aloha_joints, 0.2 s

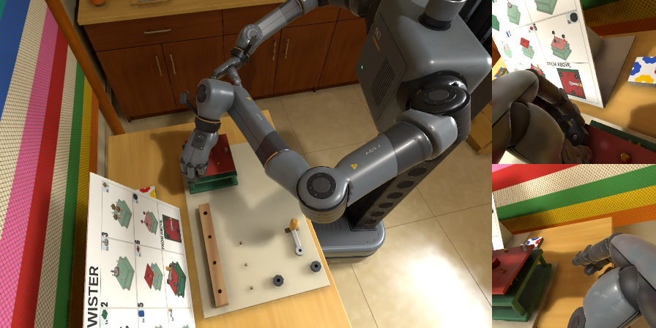R joints 20 71 -41 104 -65 23 -168, 526 -115 115, -9 80 -60, 100 9 -3, 96, tips 17 -13 122, 29 106 123, 6 107 125, -18 107 121. L joints 64 44 -68 99 46 -110 127, 611 161 116, 0 0 -100, -42 -91 0, 20, tips 17 -28 123, 25 -65 125, 6 -65 125, -13 -40 64. Torso joints 629. Base. Camera 508 615 827, -4 -55 -84, -100 4 2
[1.114, 0.762, -1.189, 1.725, 0.804, -1.924, 2.210, 0.21, 0.017, -0.028, 0.123, 0.025, -0.065, 0.125, 0.006, -0.065, 0.125, -0.013, -0.040, 0.064, 0.357, 1.235, -0.724, 1.818, -1.126, 0.406, -2.940, 1.00, 0.017, -0.013, 0.122, 0.029, 0.106, 0.123, 0.006, 0.107, 0.125, -0.018, 0.107, 0.121, 0.629, 0.000, 0.000, 0.000]

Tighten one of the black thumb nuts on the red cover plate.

[1.116, 0.772, -1.198, 1.736, 0.802, -1.908, 2.197, 0.05, 0.017, -0.038, 0.121, 0.025, -0.061, 0.123, 0.006, -0.059, 0.123, -0.013, -0.040, 0.061, 0.356, 1.234, -0.725, 1.817, -1.127, 0.405, -2.941, 1.00, 0.017, -0.013, 0.122, 0.029, 0.106, 0.124, 0.006, 0.107, 0.125, -0.018, 0.107, 0.121, 0.630, 0.000, 0.000, 0.000]
